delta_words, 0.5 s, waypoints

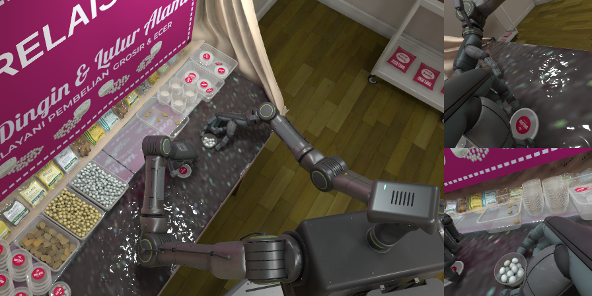R 203 1558 1011, -51 64 -58, -74 1 67, 42, tips 18 15 148, 18 97 149, 7 52 88, -12 48 78, -25 47 71. L 106 1560 873, 1 100 0, -84 1 -54, 35, tips 18 -19 148, 18 -92 149, 7 -52 89, -12 -48 79, -26 -46 71. Camera 2327, 13 84 53, 99 -16 0

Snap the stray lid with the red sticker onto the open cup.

R left 1 down 1 tipaway 1 close 1t500500500i500500500m500500500r500500499l501500500 L right 0 tipleft 1 close 9t500493500i500507500m499500499r500500500l500500500
